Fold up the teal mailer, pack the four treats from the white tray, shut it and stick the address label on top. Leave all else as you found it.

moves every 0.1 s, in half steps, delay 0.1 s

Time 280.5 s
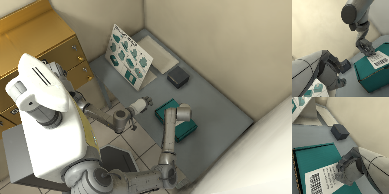C562 R545813380494599486537515592013t516537634i525566636m507566636r489565631e514751278 L497795387536585538434552445025t515470634i524429635m506429636r489428632e385772388

Rm500501500
Rm500501500
R491516491i501503500
R484514486m499500500
R475512478i501502500m500499500
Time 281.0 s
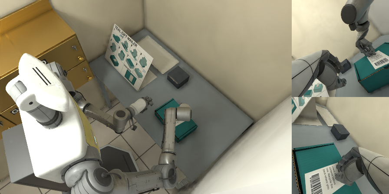C562 R545813380494599486537516592013t516536634i525566636m506566636r489565631e514752278 L497795387536585538434552445025t515470634i524429635m506429636r489428632e385772388

R469510474
R469510474i501501501
R471508476i500500501
R471508476
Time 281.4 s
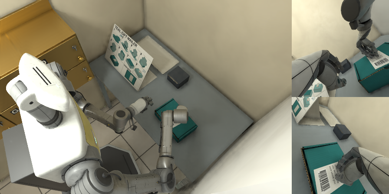C562 R539813376494599485537516591013t516536634i525566636m507565636r489565631e512755272 L497795387536585538434552445025t515470634i524429635m506429636r489428632e385772388

R471510476m500500499
R471510476
R473508476i501500500
R473508476
